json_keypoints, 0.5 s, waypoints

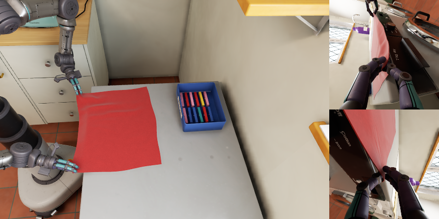R 410 45 12, 83 48 -28, 24 14 96, 0, tips 0 -5 98, 8 3 99, -8 4 99. L 164 267 14, 90 -35 -26, -26 3 -96, 0, tips 0 4 97, 8 -2 98, -8 -3 99. Camera 786 -18 776, -32 48 -81, 78 62 6
{"right": {"points": [309.6, -12.3, 45.9, 407.2, 43.4, 2.7, 412.1, 46.1, 21.9], "thumb": [0.0, -4.7, 97.8], "index": [7.6, 3.0, 98.7], "middle": [-7.6, 3.7, 98.9]}, "left": {"points": [56.2, 309.1, 45.0, 161.5, 267.2, 4.5, 166.8, 266.5, 23.8], "thumb": [0.0, 3.9, 97.3], "index": [7.6, -2.3, 98.1], "middle": [-7.6, -2.5, 98.6]}}

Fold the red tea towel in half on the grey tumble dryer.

{"right": {"points": [292.7, -28.2, 124.5, 382.4, 23.8, 63.3, 389.9, 28.2, 81.3], "thumb": [0.0, 15.3, 85.2], "index": [7.6, -15.0, 88.9], "middle": [-7.6, -15.0, 88.4]}, "left": {"points": [56.9, 321.8, 102.0, 151.4, 256.0, 66.7, 161.2, 265.2, 81.5], "thumb": [0.0, -16.2, 84.7], "index": [7.6, 14.0, 88.3], "middle": [-7.6, 15.4, 88.8]}}
